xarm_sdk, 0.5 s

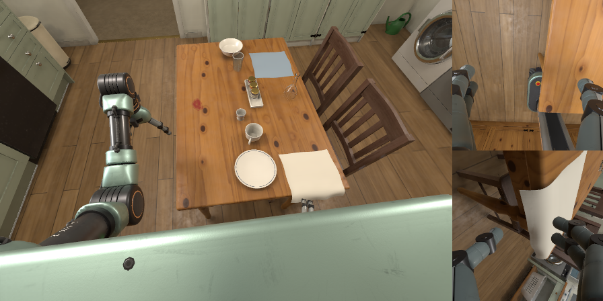R 222 -338 767, 69 -38 -61, 62 -12 78, 63, tips 0 -41 146, 12 40 147, -12 39 147. L 544 238 950, 0 0 -100, 0 -100 0, 126, tips 0 75 145, 12 -74 147, -12 -74 147. Camera 116 -7 1555, 47 -6 -88, -12 -99 0
right.set_servo_cartesian([222.0, -338.1, 767.1, 128.3, 8.9, 68.4])
right.set_gripper_position(425)
right.move_thumb(0.0, -40.8, 145.7)
right.move_index(11.5, 39.8, 146.9)
right.move_middle(-11.5, 38.9, 146.7)
left.set_servo_cartesian([544.5, 238.2, 949.5, -180.0, 0.1, 0.0])
left.set_gripper_position(850)
left.move_thumb(0.0, 75.2, 145.4)
left.move_index(11.5, -74.1, 146.5)
left.move_middle(-11.5, -74.1, 146.5)

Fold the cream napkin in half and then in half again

right.set_servo_cartesian([250.2, -342.4, 742.7, 119.4, 0.7, 72.4])
right.set_gripper_position(421)
right.move_index(11.5, 39.5, 146.8)
right.move_middle(-11.5, 38.3, 146.6)
left.set_servo_cartesian([544.4, 237.6, 949.6, -179.9, 0.1, 0.0])
